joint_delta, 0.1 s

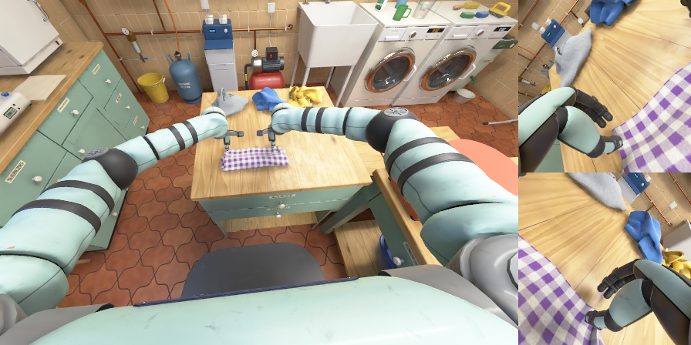R joints 74 33 -87 67 73 -60 81, 596 -117 858, -15 0 -99, 99 0 -15, 30, tips 13 18 105, 18 61 105, 3 61 105. L joints 66 25 -68 63 65 -74 79, 594 74 860, -15 0 -99, -99 -1 15, 23, tips 13 -22 104, 18 -57 105, 3 -57 105. Torso joints 308. Base. Head -6 54. Camera 99 -8 1422, 52 -6 -85, -10 -100 1

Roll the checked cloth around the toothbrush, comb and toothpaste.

R507544497597437478588509t500493500i500507500m500507500 L486560500615456475568509t500507500i500493500m500493500 B500500500
